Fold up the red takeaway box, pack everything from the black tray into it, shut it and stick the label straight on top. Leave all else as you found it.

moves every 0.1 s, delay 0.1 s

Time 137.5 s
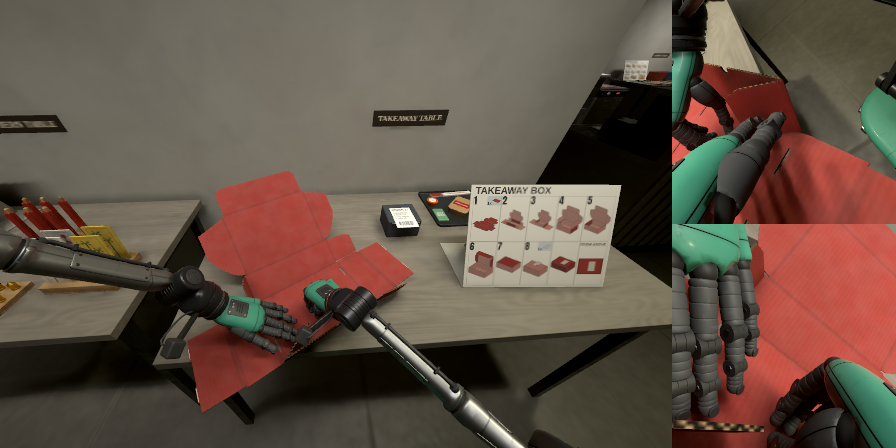C539 R487644338491599512443485581004t515538624i521557625m504557625r487558621l473560610e567606255 L451642317491600499401491490028t556396575i527356596m504350606r482355597l460377585e398524282 E495535

hold
Li500501500
Li501500500
Li501501500
Li501501501
hold
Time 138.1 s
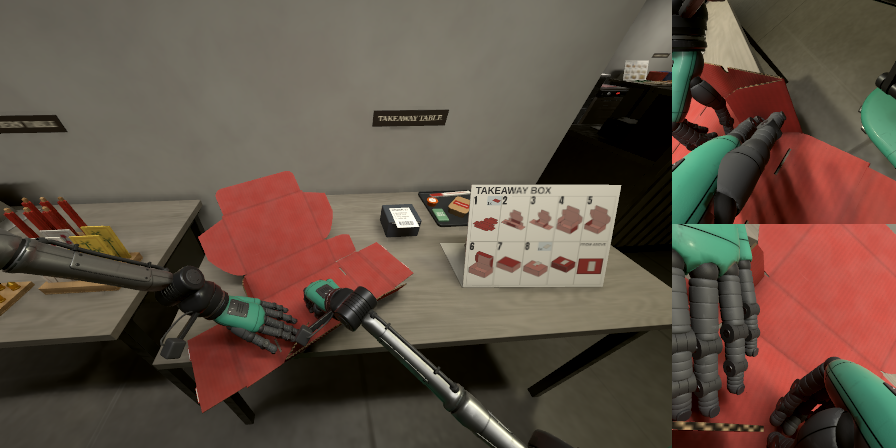C539 R487644338491599512443485581004t515538624i521557625m504557625r487558621l473560610e567606255 L451642317491600499401491490028t556396575i527356596m504350606r482355597l460377585e398524282 E495535

hold
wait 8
Li500500501
hold
hold
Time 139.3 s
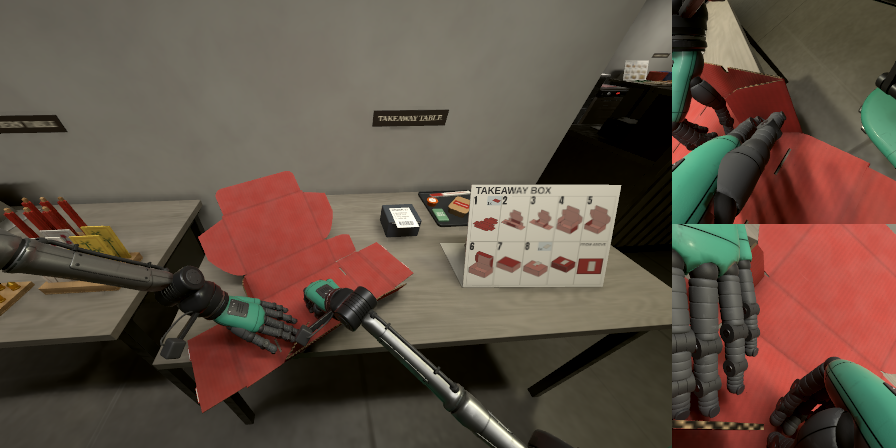C539 R487644338491599512443485581004t515538624i521557625m504557625r487558621l473560610e567606255 L451642317491600499401491490028t556396575i527357598m504350606r482355597l460377585e398524282 E495535

Li500499499
Li500501501
hold
Rt500482504
Li501499499
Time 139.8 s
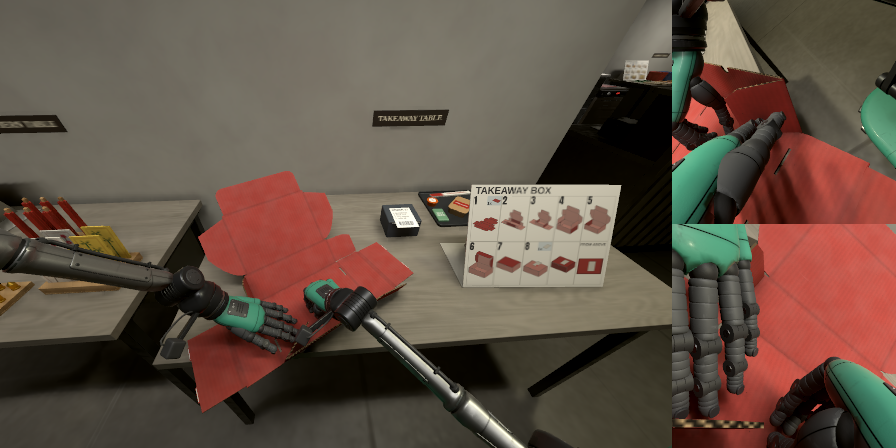C539 R487643338491599512443485581004t515538624i521557625m504557625r487558621l473560610e567606255 L451642317491600499401491490027t556396575i526358599m504350606r482355597l460377585e398524282 E495535

hold
hold
Li501499498
Li501497496
Li501498498
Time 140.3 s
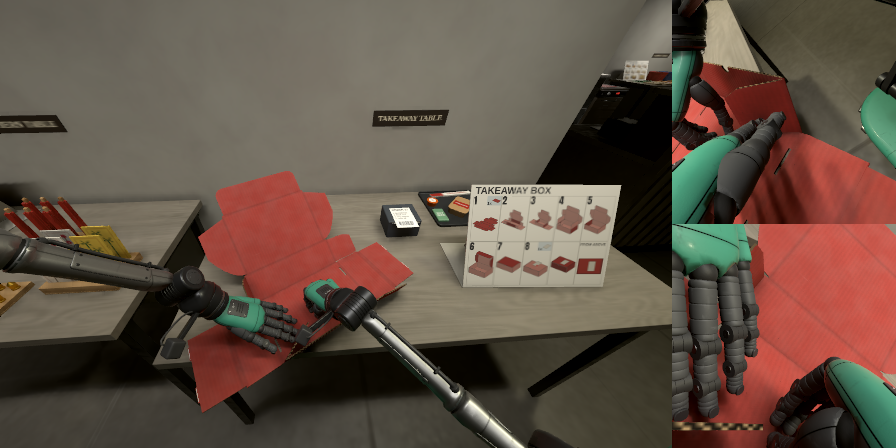C539 R487643338491599512443484581004t515538624i521557625m504557625r487558621l473560610e567606255 L451642317491600499401491490027t556396575i527357598m504350606r482355597l460377585e398524282 E495535

hold
Rt500482503 Li500499499
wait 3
Rt500481503
Li501500499
hold
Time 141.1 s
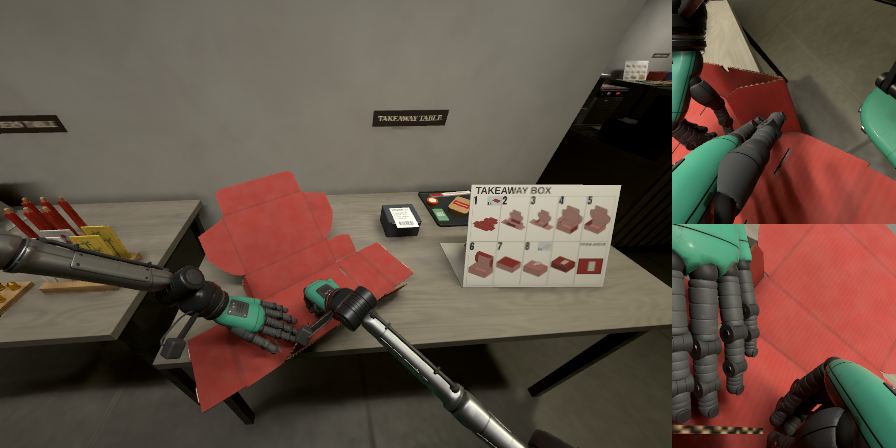C538 R487643338491599512443485581004t515538624i521557625m504557625r487558621l473560610e567606255 L451642317491600499401491490028t556396575i527355596m504350606r482355597l460377585e398524282 E495535

Li501500498
Li500501500
hold
Li500501501
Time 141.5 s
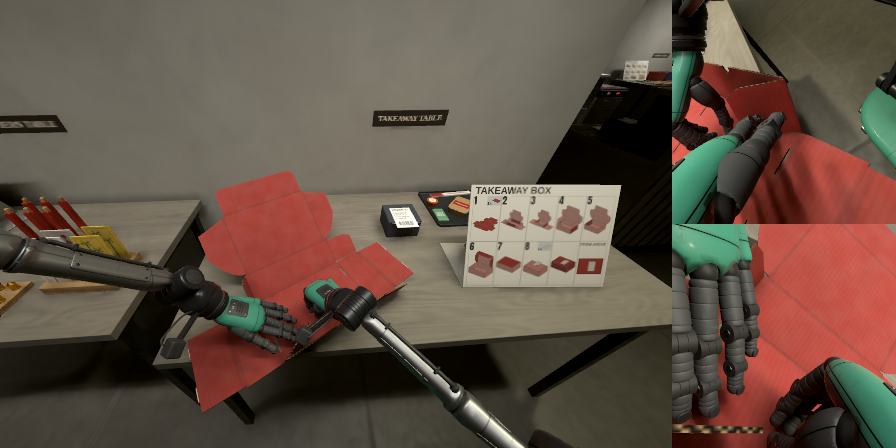C539 R487643338491599512443485581004t515538624i521557625m504557625r487558621l473560610e567606255 L451642317491600499401491490028t556396575i527356595m504350606r482355597l460377585e398524282 E495535

Li500499498
hold
Rt499481502 Li501498498
Li500501502
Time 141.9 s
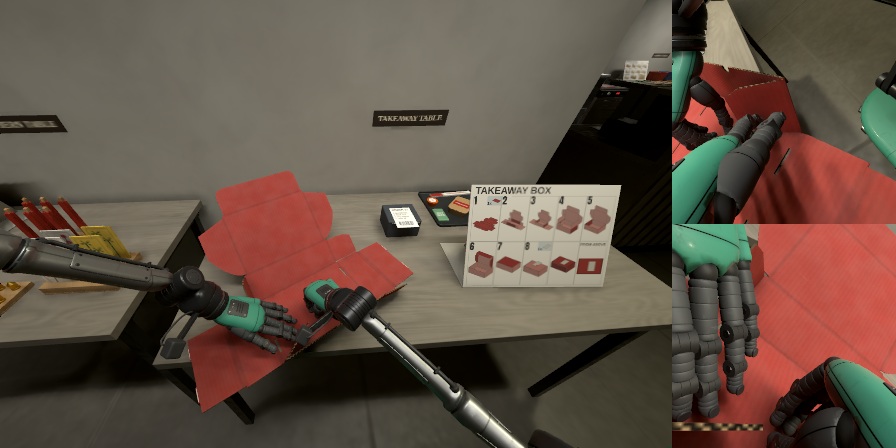C539 R487643338491599512443485581004t515538624i521557625m504557625r487558621l473560610e567606255 L451642317491600499401491490028t556396575i527356594m504350606r482355597l460377585e398524282 E495535

Li500502503
Li500502504
Rt499481504 Li501500500
Li501501501
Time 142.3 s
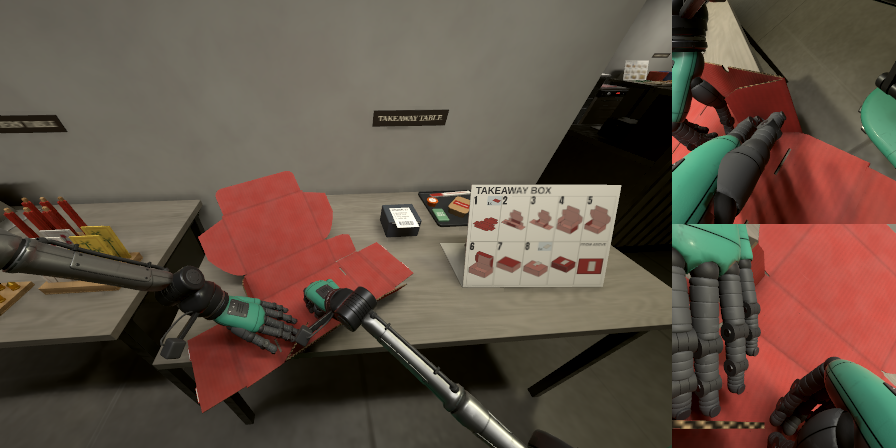C539 R487644338491599512443485581004t515538623i521557625m504557625r487558621l473560610e567606255 L451642317491600499401491490028t556396575i526357597m504350606r482355597l460377585e398524282 E495535

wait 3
Rt500482504
Li500500501
hold
hold
Rt500483504
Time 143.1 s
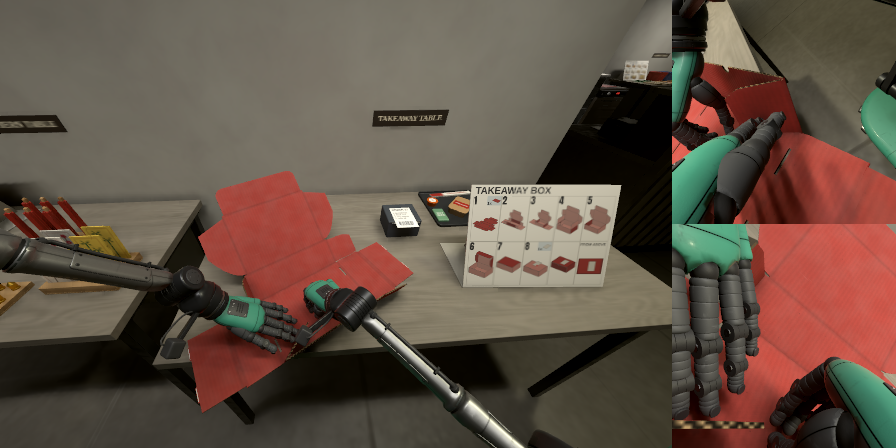C538 R487644338491599512443485581004t515538623i521557625m504557625r487558621l473560610e567606255 L451642317491600499401491490027t556396575i527358598m504350606r482355597l460377585e398524282 E495535

Rt500484504 Li500499499
hold
Rt500484504
Rt500485504
Li501499498
hold
Rt500484503 Li501498498
Rt500483503
hold
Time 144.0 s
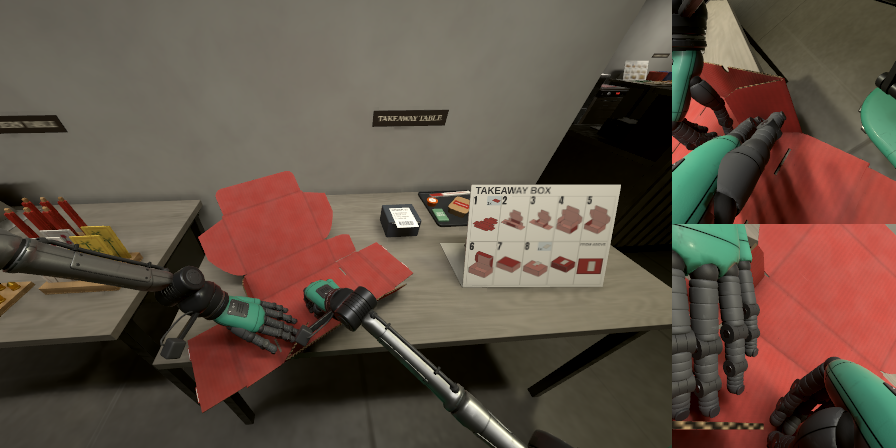C538 R487643338491599512443485581003t515539624i521557625m504557625r487558621l473560610e567606255 L451642317491600499401491490028t556396575i527356597m504350606r482355597l460377585e398524282 E495535

Li500501500
Rt500483503 Li500500499
Rt500482503 Li501500500
Li501499499
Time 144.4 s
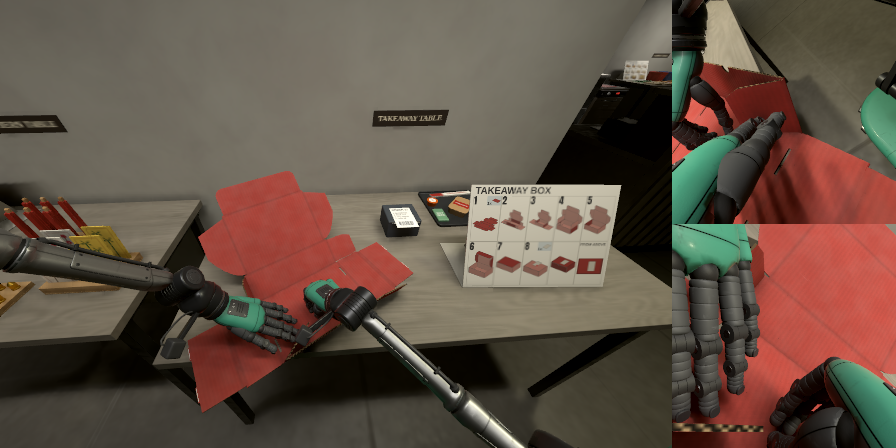C538 R487643338491599512443485581003t515539624i521557625m504557625r487558621l473560610e567606255 L451642317491600499401491490028t556396575i527357597m504350606r482355597l460377585e398524282 E495535

hold
Li500499498
Rt500482503 Li500499499
hold
Rt500481503
hold
Li501499499
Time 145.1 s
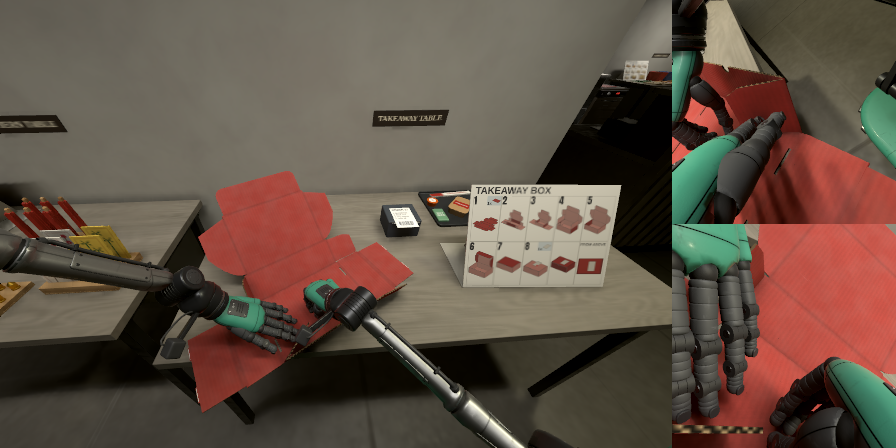C539 R487643338491599512443485581004t515538624i521557625m504557625r487558621l473560610e567606255 L451642317491600499401491490028t556396575i527355596m504350606r482355597l460377585e398524282 E495535

hold
Rt499481503 Li501499498
Li500500499
hold
Li500500499
Rt499480502
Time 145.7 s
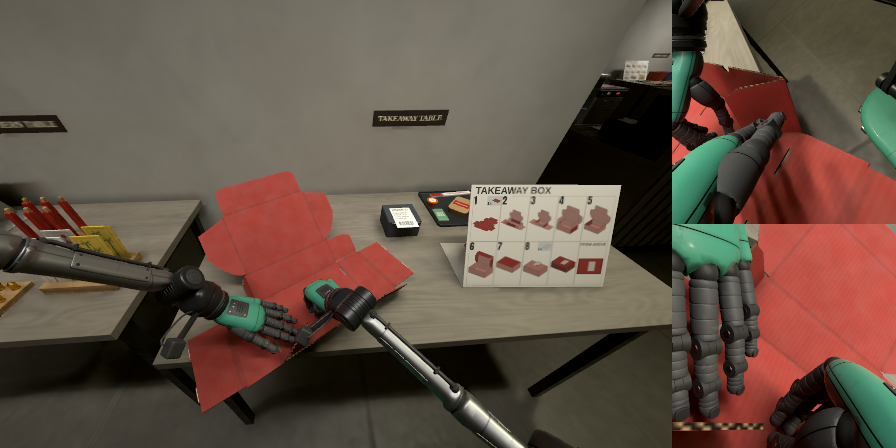C538 R487643338491599512443484581004t515538624i521557625m504557625r487558621l473560610e567606255 L451642317491600499401491490027t556396575i526358599m504350606r482355597l460377585e398524282 E495535

Li501498497
Li501498496
L499501500500499500500i501498495
Rt499481504 L496501497500497500500i501497494
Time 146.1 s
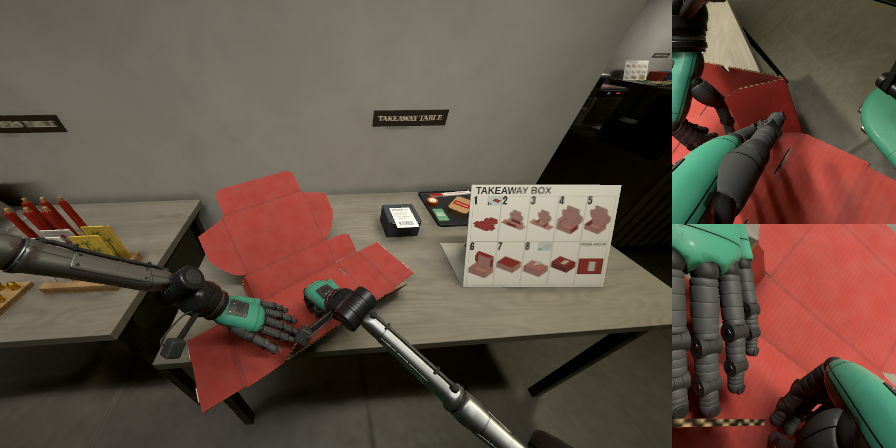C539 R487644338491599512443485581005t515537623i521557625m504557625r487558621l473560610e567606255 L451642317491600499401491489027t556396575i527358599m504350606r482355597l460377585e398524282 E495535

L493500493500494500500i501497494
L489499490500491501500i501497494
L486498488500489501500i501495493e486495485
Rt500482504 L485498487500489501500i500500499
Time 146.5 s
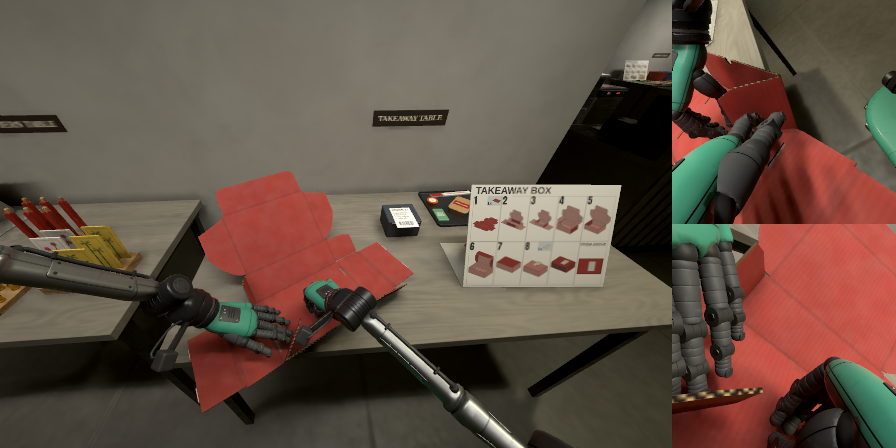C539 R487644338491599512443485581004t515538623i521557625m504557625r487558621l473560610e567606255 L446641313490600498403490477029t556396575i527354591m504350606r482355597l460377585e393522277 E495535

L484498485500489500500i500501502
Rt500482505 L482498482500488499500i500503505e480497475
L480498478500488498500i499502505
Rt500483504 L478498475501488497500i500500502m500501500
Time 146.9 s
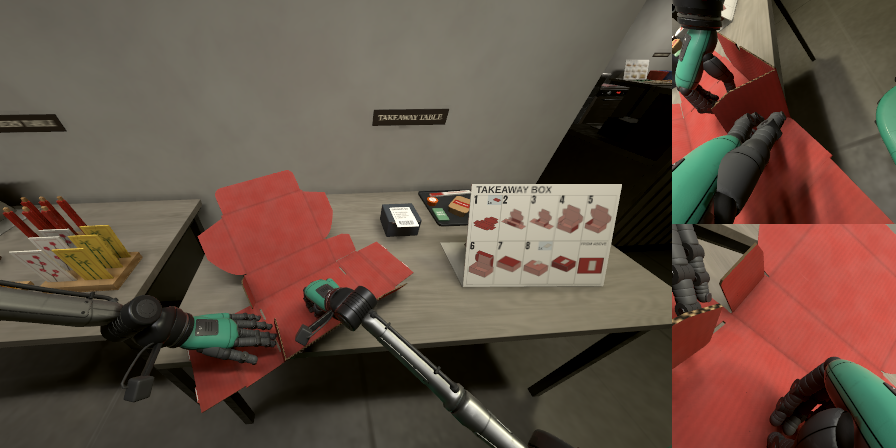C539 R487643338490599512443484581004t515538624i521557625m504557625r487558621l473560610e567606255 L438640304492600497409492460028t556396575i527355594m504350606r482355597l460377585e384521266 E495535

L477498474502487497500i499501503m500497496
L475497472502487496500m500496495e476505446
L477496473502488496500
L484497480502491497500
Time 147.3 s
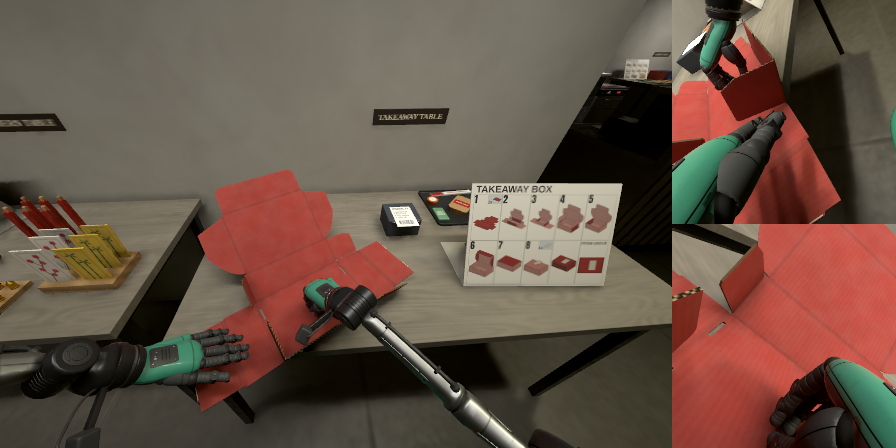C539 R487642337490599512443484581004t515538624i521557625m504557625r487558621l473560610e568606255 L429638293498600500417499445028t556396575i526356597m504350607r482355597l460377585e376521250 E495535

L488497487501494498500
L489499488500495499500
Rt500482503 L489499488501494499500m500501500
L490498488501494498500m500497496
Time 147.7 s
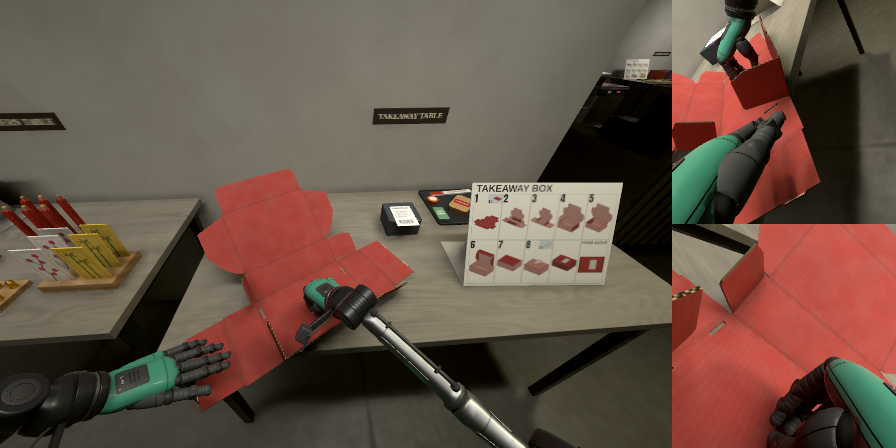C539 R487642337491599512443484581004t515538624i521557625m504557625r487558621l473560610e568606255 L424636286502600503424504435028t556396575i526356597m504350607r482355597l460377585e371523229 E495535

L490498488501495498500
Rt500481503 L490499489501495498500
L494500493
hold
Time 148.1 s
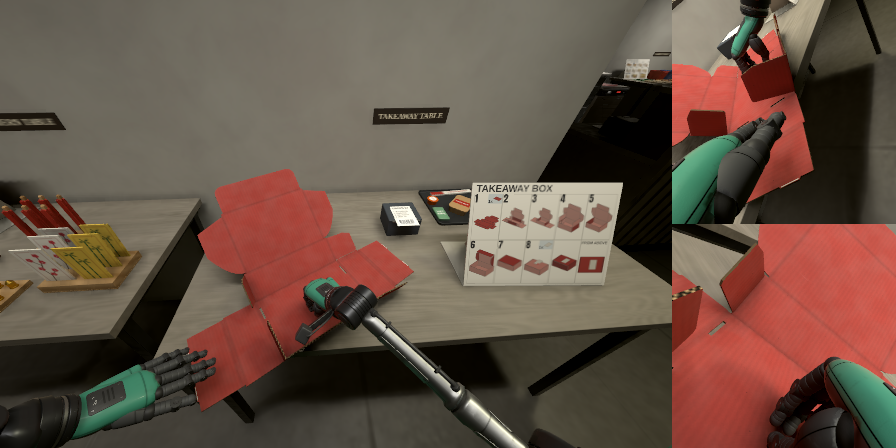C539 R487642337491599512443484581004t515538624i521557625m504557625r487558621l473560610e568606255 L421635282505600506428508431028t556396575i526356597m504350606r482355597l460377585e372525219 E495535

Rt499481503
hold
hold
Rt499481504 Lt508506503i500504504m500497496
Lt522530518i498515514m500508506r501505505l501501502
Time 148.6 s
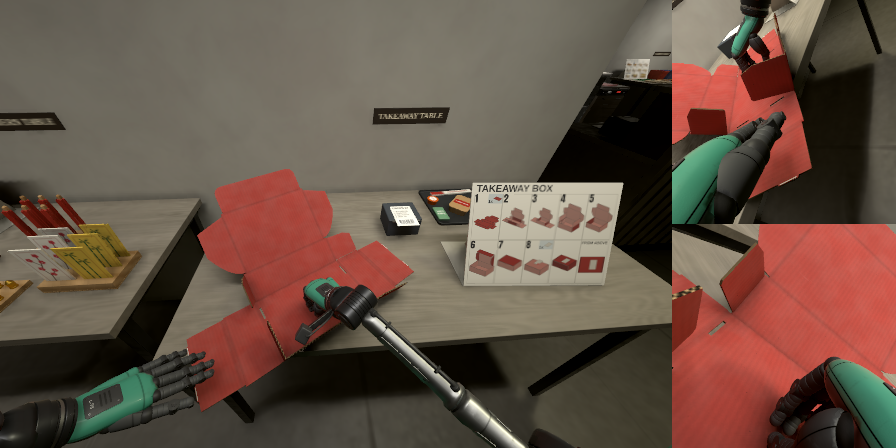C539 R487642337491599512443485581004t515538623i521557625m504557625r487558621l473560610e568606255 L421636281505600505428507431028t556396575i526357597m504350606r482355597l460377585e372525219 E495535

Lt516560537i496525520m500525515r502513512l503504505
Lt485584545i495530520m500534516r504526519l507510511
Lt446588533i497522513m500531510r504527517l509512512
Lt447557516i498514507r503518510l508513511
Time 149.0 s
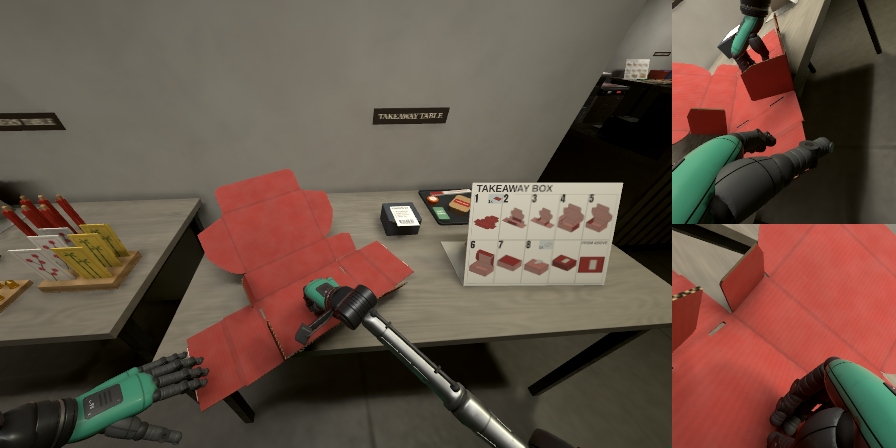C539 R487642337491599512443484581004t515538624i521557625m504557625r487558621l473560610e568606255 L421636281505600505428507431068t566465617i522385620m504380624r485374613l465383592e372525219 E495535

Lt466533500m500510501r501514506l505509507
Li500503501m500505500
Lt492507498l501503502
hold
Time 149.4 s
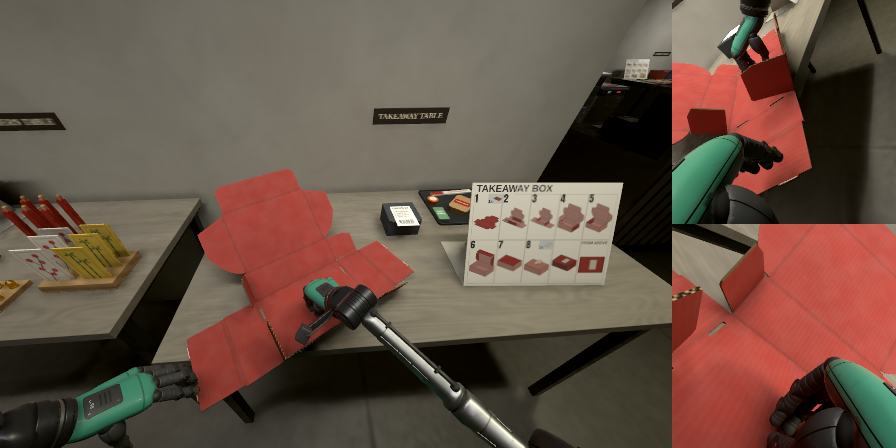C539 R487642337491599512443484581004t515538624i521557625m504557625r487558621l473560610e568606255 L421636281505600505428507431096t521511624i521394624m504393625r487392622l471394601e372525219 E495535

Le500503495
hold
Le500505493
L500500501
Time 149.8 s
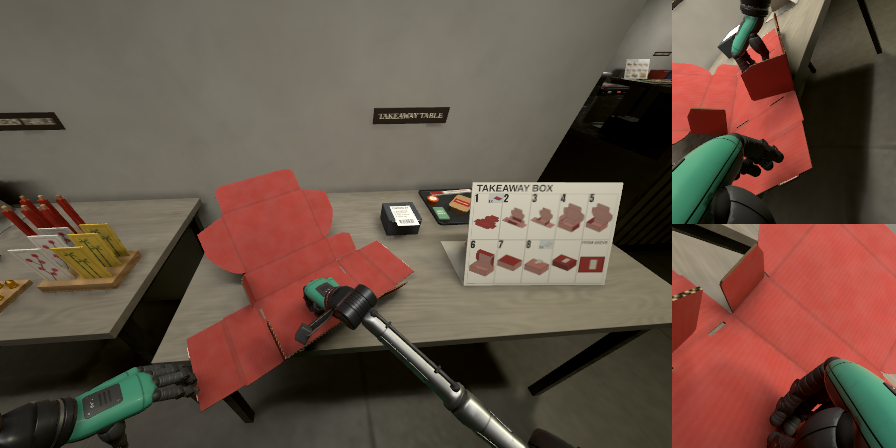C539 R487642337491599512443484581004t515538624i521557625m504557625r487558621l473560610e568606255 L421635281505600505428507431096t516513623i521394624m504394625r487393622l472396602e372525218 E495535

Le500507491
Rt500481503
Le501508491
Le501509489
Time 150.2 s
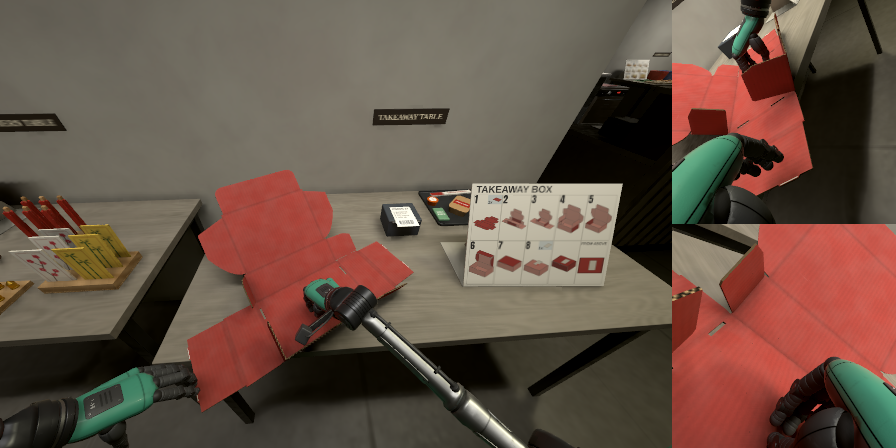C539 R487643338491599512443484581004t515538624i521557625m504557625r487558621l473560610e568606255 L421636281505600505428507431096t515513623i521394624m504394625r487393622l472396602e372529214 E495535

Le501509489
Le502509490
Le502510489
Le503511488
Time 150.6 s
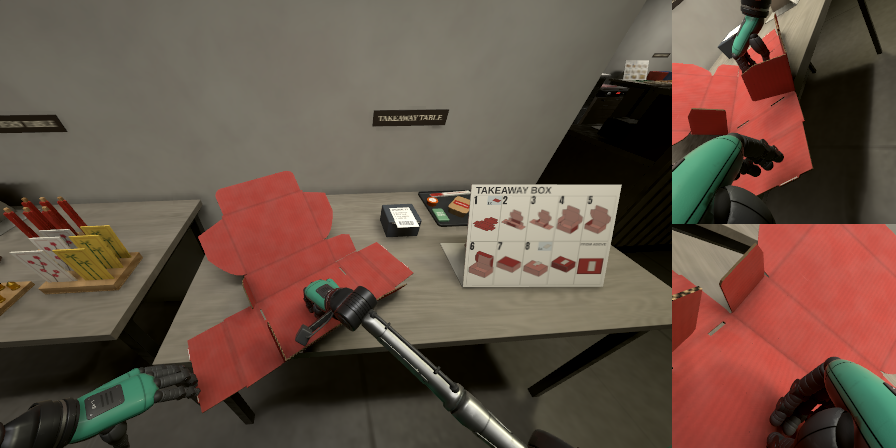C539 R487643337491599512443484581004t515538624i521557625m504557625r487558621l473560610e568606255 L421636281505600505428507431096t515513623i521394624m504394625r487393622l472396602e372533209 E495535

Le503510488
Le503512487
Le504513486
Le505516486
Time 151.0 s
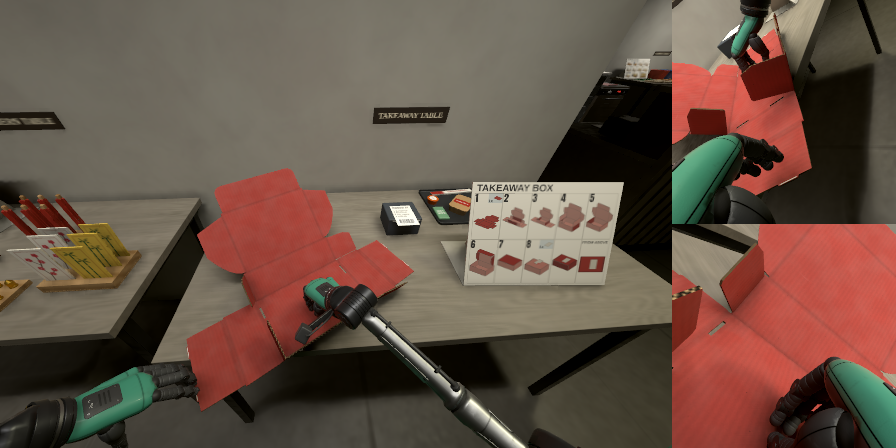C539 R487643337491599512443485581004t515538624i521557625m504557625r487558621l473560610e568606255 L421636281505600505428507431096t515513623i521394624m504394625r487393622l472396602e374538203 E495535

Re501501497 Le507519483
Le510520481
Le511523481
Le514526480
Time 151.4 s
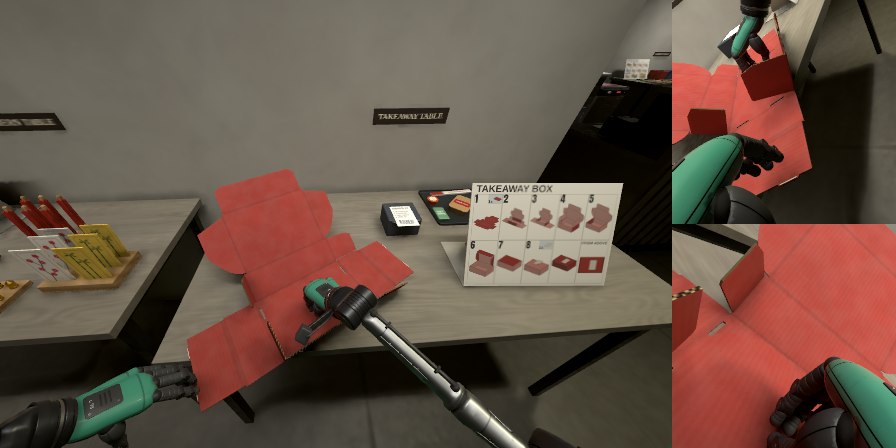C539 R487643337491599512443485581004t515538624i521557625m504557625r487558621l473560610e568606255 L421636281505600505428507431096t515513623i521394624m504394625r487393622l472396602e378547196 E495535

Le515526482
hold
hold
hold
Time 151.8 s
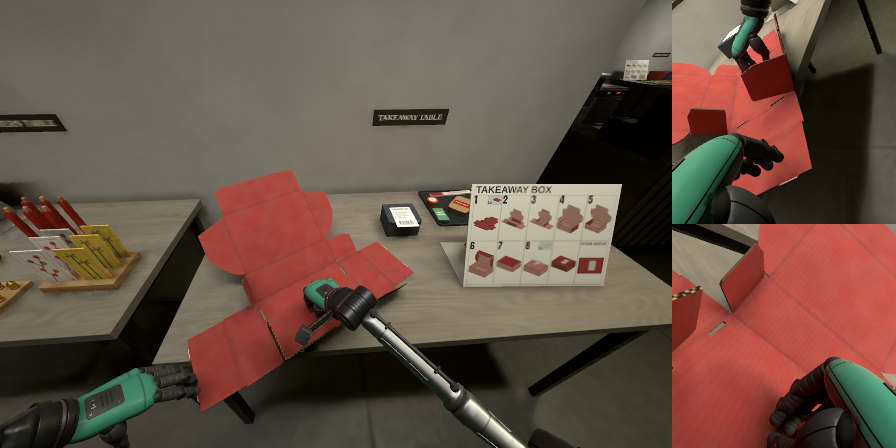C539 R487643338491599512443484581004t515538624i521557625m504557625r487558621l473560610e568606255 L421636281505600505428507431096t515513623i521394624m504394625r487393622l472396602e381554191 E495535

hold
L499500501
Rt500482504 L497500501
L494500500499501502500
L490501499498502503500e497494502
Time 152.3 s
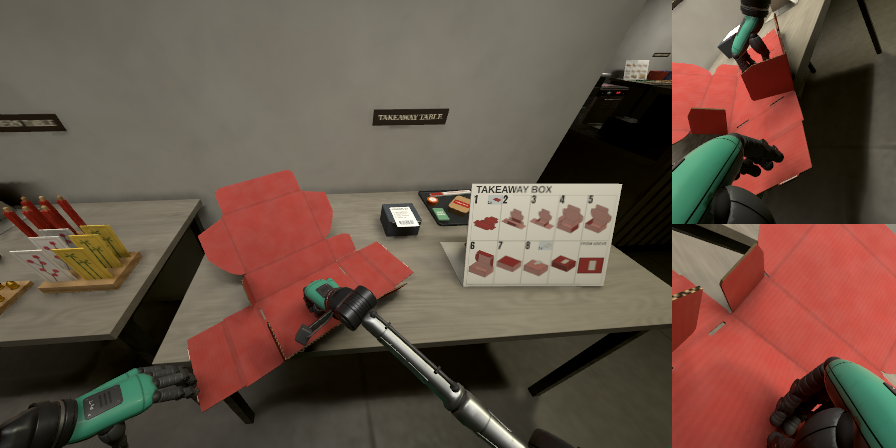C539 R487643338491599512443484581004t515538624i521557625m504557625r487558621l473560610e568606255 L420636281505600505428507431096t515513623i521394624m504394625r487393622l472396602e381554191 E495535

L487501498498502504500e495489504
L484500498498503505500
L482499498497504506500e494487506
L481498499497505507500e492484509
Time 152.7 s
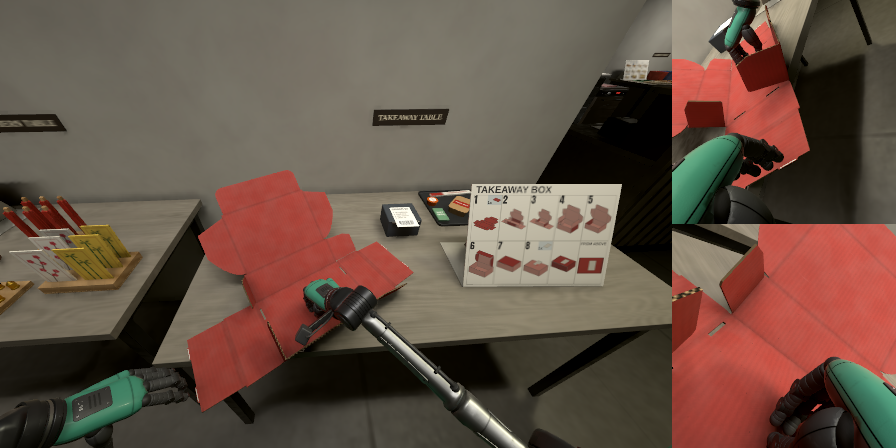C539 R487643338491599512443484581004t515538624i521557625m504557625r487558621l473560610e568606255 L413636280498600502425500434096t515513623i521394624m504394625r487393622l472396602e379549193 E495535

L481497500496506507500e491483511
Rt500481503 L481496501496506507500e492484513
Re500497496 L481495503496507507500e492483515
Re500500496 L483495505497509507500e491483518
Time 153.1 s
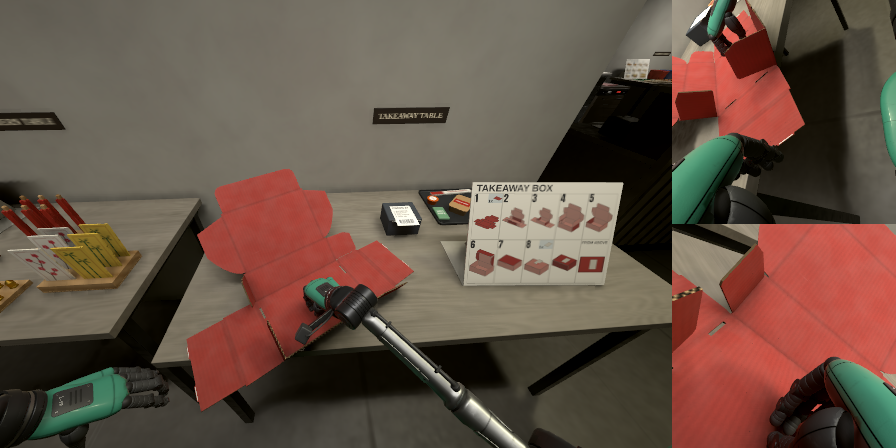C539 R487643338491599512443485581004t515538624i521557625m504557625r487558621l473560610e568606255 L405634279487599498420489441096t515513623i521394624m504394625r487393622l472396602e376542198 E495535

Rt499481502 L486496507497510507500e492485520
Re500500496 L490495510496510506500e492488522
L494494513496511505500e493490524
L499495514497512504500e494493525
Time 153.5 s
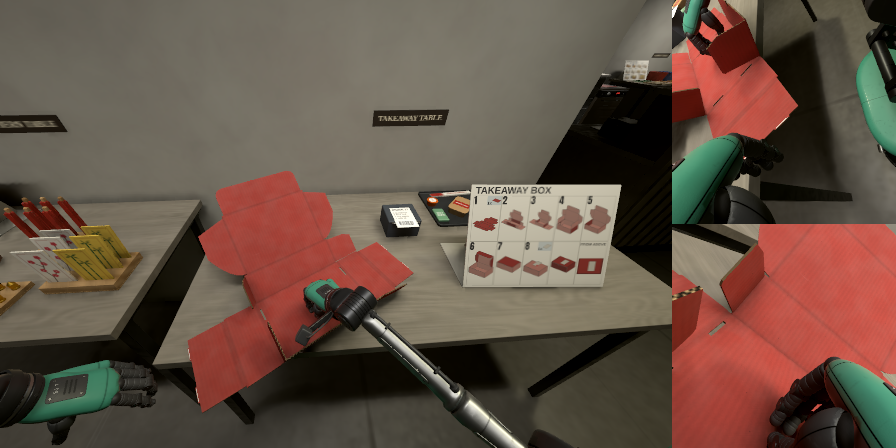C539 R487643338491599512443485581004t515538623i521557625m504557625r487558621l473560610e567606255 L399632282478597496414478454096t515513623i521394624m504394625r487393622l472396602e373536208 E495535

L505496516498513502500e495495526
L510498518498513500500
Re501501497 L515500518498512499500e496504527
L520500518499512497500
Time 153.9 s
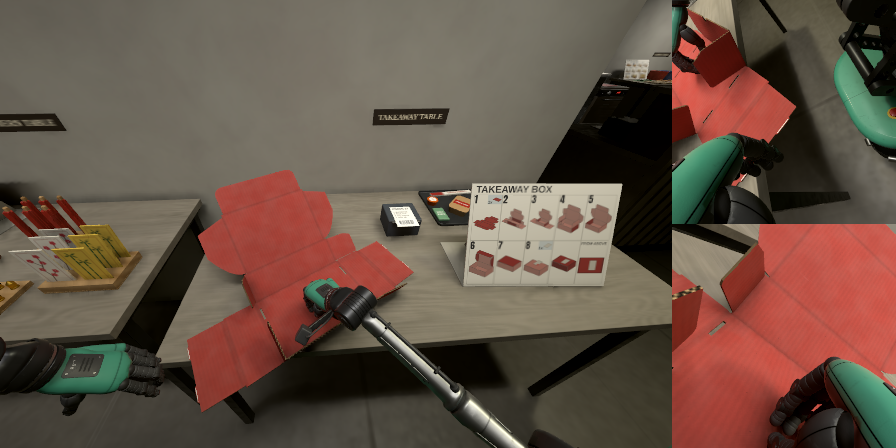C539 R487643337491599512443484581004t515538623i521557625m504557625r487558621l473560610e568606255 L401630289475597498407475472096t515513623i521394624m504394625r487393622l472396602e371536219 E495535

Rt500482504 L524501517499512495500
L527500518499510493500
L529502515499509492500
L529503513500508490500e502516517
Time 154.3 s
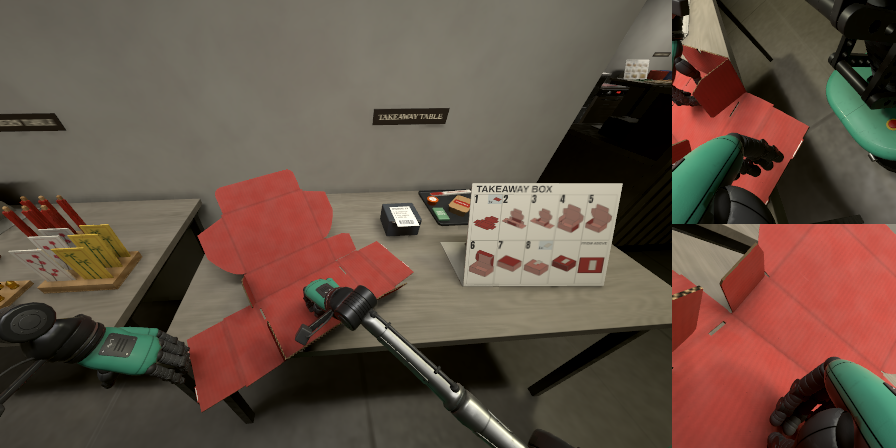C539 R487643337491599512443484581004t515538623i521557625m504557625r487558621l473560610e568606255 L411630295482598500403482487096t515513623i521394624m504394625r487393622l472396602e370540226 E495535

L528502511500506489500e502518511
L526502508500505488500e505530502
L523501507501503488500e506532497
L520503506501501486500e507535493
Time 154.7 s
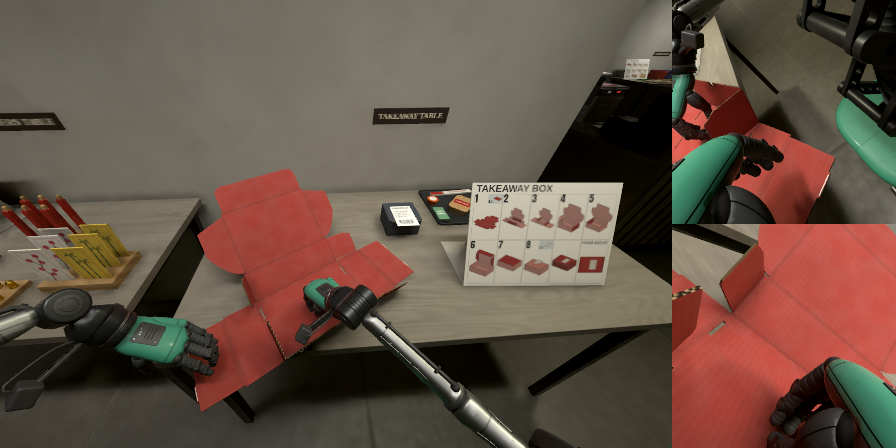C539 R487643338491599512443485581004t515538624i521557625m504557625r487558621l473560610e568606255 L425631299498600501400498498096t515513623i521394624m504394625r487393622l472396602e372552231 E495535

L515503504501499486500e507531491
Rt500482504 L508499504501498488500e507524488
L504500501501496488500e508522486
L499502499500495489500e508520483
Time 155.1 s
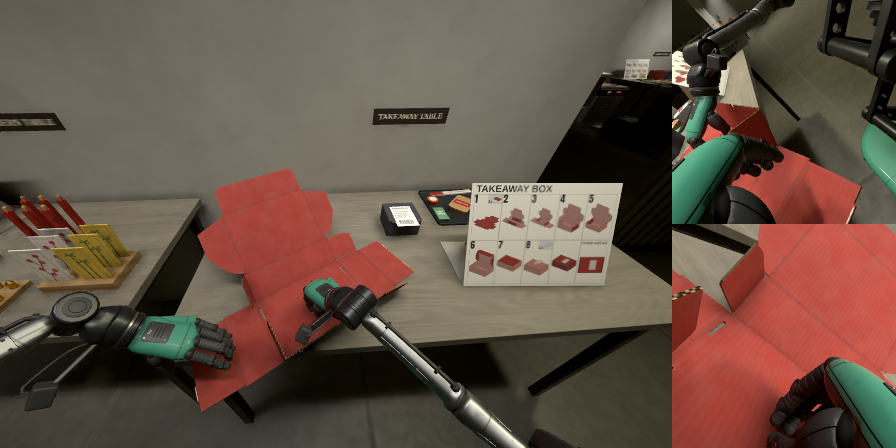C539 R487643337491599512443485581004t515538624i521557625m504557625r487558621l473560610e568606255 L431631300516599503401516497096t515513623i521394624m504394625r487393622l472396602e374561228 E495535

L493503497500494491500e508518481
L489503496500494492500e508515479
L486502495501493492500e508511479
L484503493501493494500e508509479
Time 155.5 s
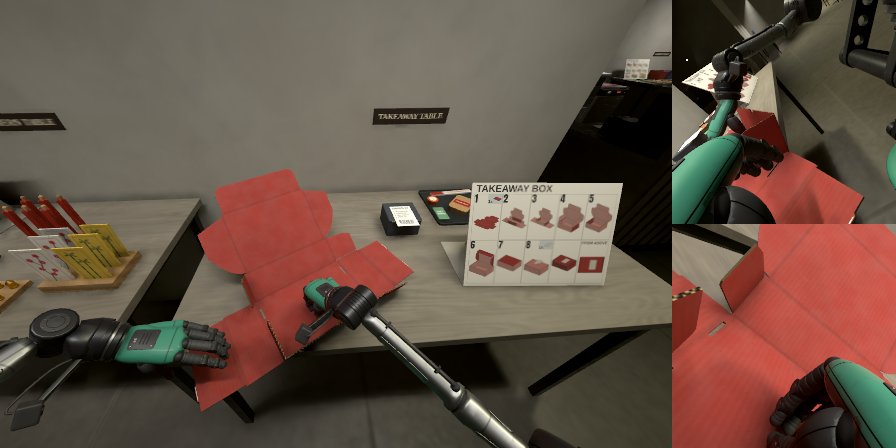C539 R487642337491599512443484581004t515538624i521557625m504557625r487558621l473560610e568606255 L429631299532595506406533488096t515513623i521394624m504394625r487393622l472396602e378570217 E495535

L482504491500493495500
Rt499482503 L481504491499493496500e507505481
L481503491500493497500
L483502491500494498500
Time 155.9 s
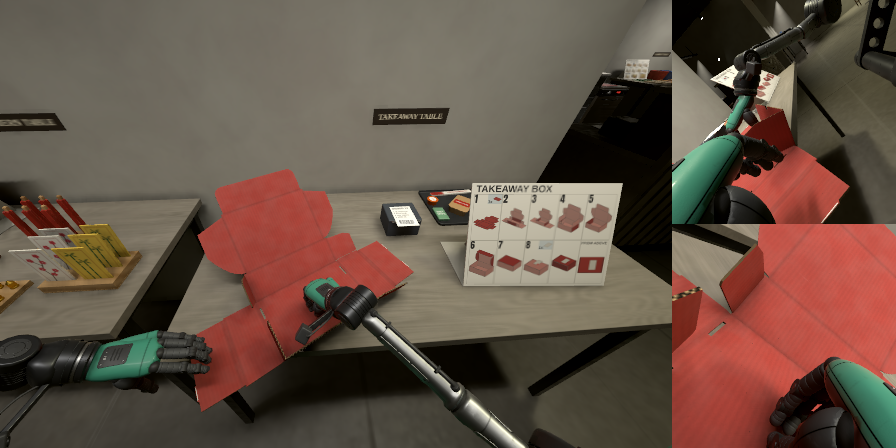C539 R487642337491599512443484581004t515538624i521557625m504557625r487558621l473560610e568606255 L421632295538592511411540477096t515513623i521394624m504394625r487393622l472396602e382572208 E495535

Rt499481502 L484502491499495498500
L486502492499495499500
L488502494500496499500
L492501496
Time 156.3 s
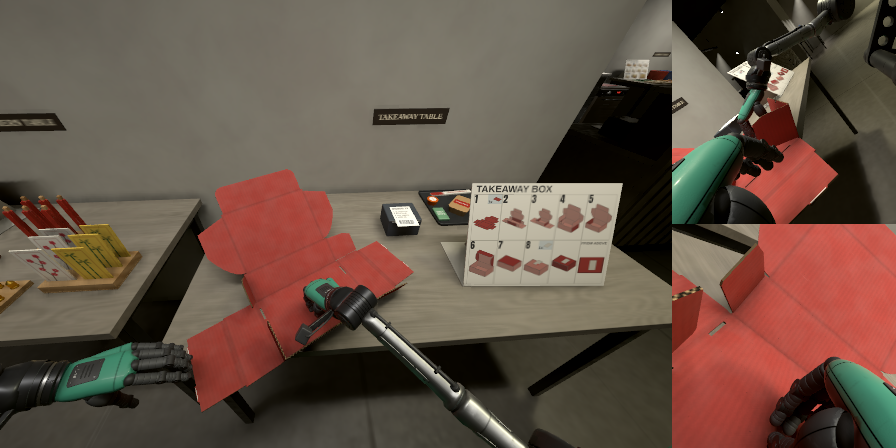C539 R487643337491599512443485581004t515538623i521557625m504557625r487558621l473560610e568606255 L414633290539591514414542470096t515513623i521394624m504394625r487393622l472396602e384572203 E495535

L495501497499499500500
hold
L499501501
L500501501500500500500
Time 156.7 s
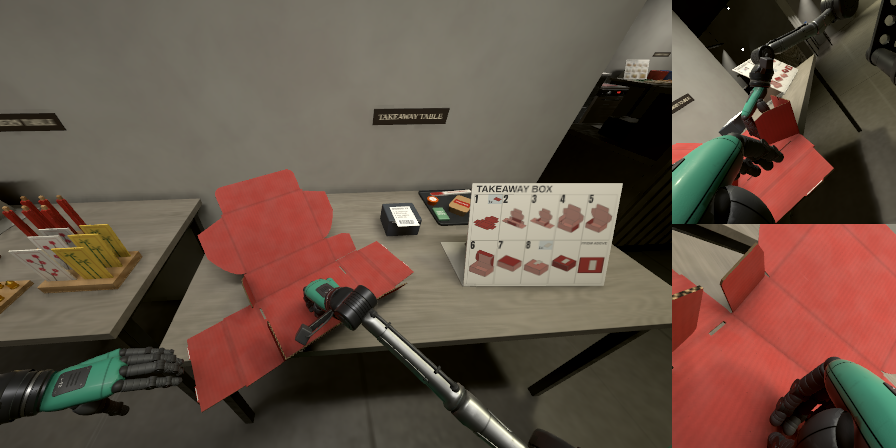C539 R487643337491599512443485581004t515538623i521557625m504557625r487558621l473560610e568606255 L412633289540591514415542469096t515513623i521394624m504394625r487393622l472396602e384572202 E495535

Rt499482504 L500500501
hold
Rt500482504 L501502500500499500500t500496501i500504501m500501500r500504500l501502502
L502507497500498499500t500492502i500506502m500502500
L504511494501496497500t500496501i500506501m500503500r500501500l500501501
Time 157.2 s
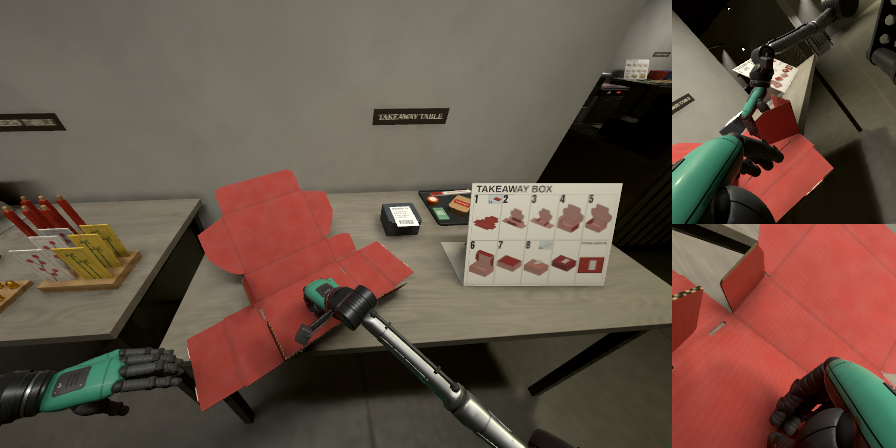C539 R487643337491599512443484581004t515538623i521557625m504557625r487558621l473560610e568606255 L412633289540591515415542468096t515512623i521395624m504394625r487394622l472396602e384572201 E495535

L506514492502495496500t500494500i500507500m500505500r500504500l500503502
L507516491502495496500t499491500i500510500m500510500r500509500l500507503
Rt500482504 L507517490502494496500t499490500i500506500m500513500r500511500l500508504
Rt500483504 L506518490501494496500i500507500m500512500r500510499l500507503
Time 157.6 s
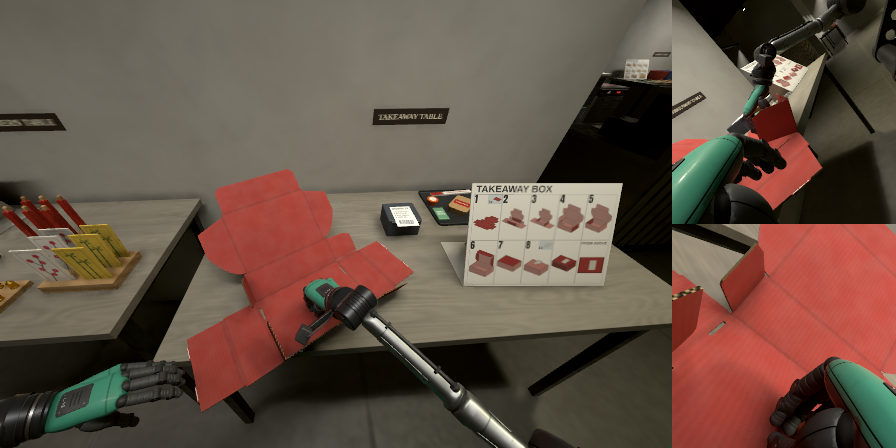C539 R487643337491599512443484581004t515538623i521557625m504557625r487558621l473560610e568606255 L415640285544588521420548463083t515502624i521407625m504402625r487403622l472403606e391577195 E495535

L506517490501494496500t500497499i500510500m500512500r500511500l500507503
L505521493502495496500t500498498i500505500m500506500r500511500l501509502e513510494
L501530497503496495500t500492499i500505500m500505500r500505500
Rt500482503 L500536500503496494500t500498500m500501500r500504500l500505500
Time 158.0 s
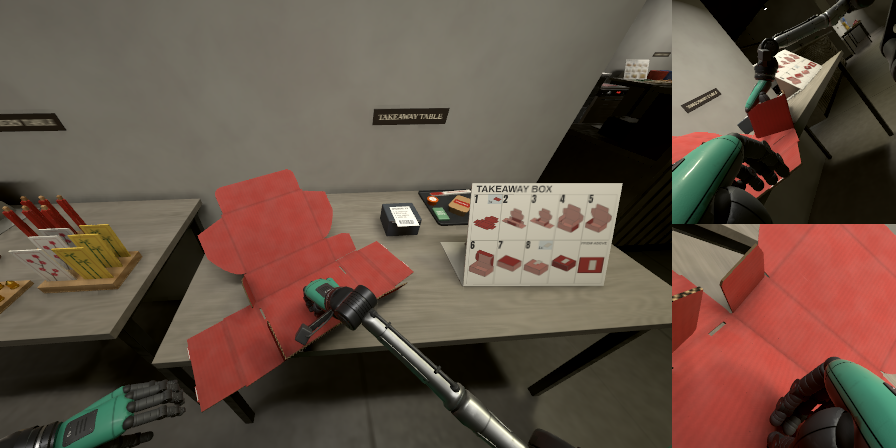C539 R487643337491599512443484581003t515538624i521557625m504557625r487558621l473560610e568606255 L417647281546585526426553459066t515496625i521415625m504415625r487414622l472411609e395581192 E495535

L501537501503496495500t501484499i500511499m500506499
L503535502503496495500t500497500i500502500m500503500
Rt500482503 L504531503503496496500t501487499i500506500m500504500
L507522506502497497500t500504500i500496500m500499500
